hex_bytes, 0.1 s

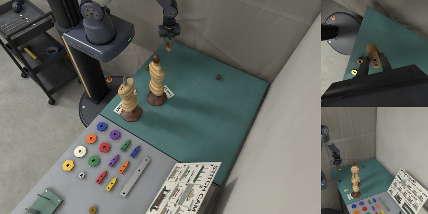R 51 899 973, 0 100 1, 98 0 18, 33. Base. Camera 986, 1 85 53, 100 -1 0

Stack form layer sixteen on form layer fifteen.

800800800800800800BAF800800800
